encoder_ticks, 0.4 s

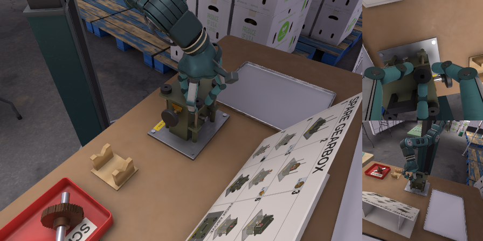R joints 76 26 71 39 -86 105, 256 -431 163, 0 -1 -100, -100 0 0, 38, tips 0 -28 151, 23 13 151, -24 14 152. Torso joints 817. Base. Camera 120 -893 571, 14 69 -70, 98 -19 1
2915,2338,2857,2488,1068,3239,38,0,-28,151,23,13,151,-24,14,152,817,0,0,2048

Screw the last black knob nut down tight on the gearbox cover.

2916,2346,2840,2494,1050,3202,45,0,-31,153,27,15,152,-27,15,153,817,0,0,2048
